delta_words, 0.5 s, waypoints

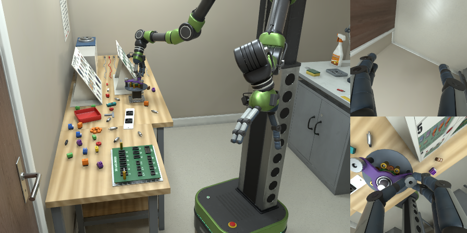R -219 705 2070, 2 100 7, 39 -7 92, 8, tips 0 -12 144, 12 15 146, -12 11 146. L 234 473 826, -15 88 -46, 87 33 35, 126, tips 0 75 145, 12 -74 147, -12 -74 147. Base. Camera 1654, 0 43 90, 100 -1 0

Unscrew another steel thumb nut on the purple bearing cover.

R right 0 ccw 28 close 8t500506497i500492497m500496498 L right 0 B500500500
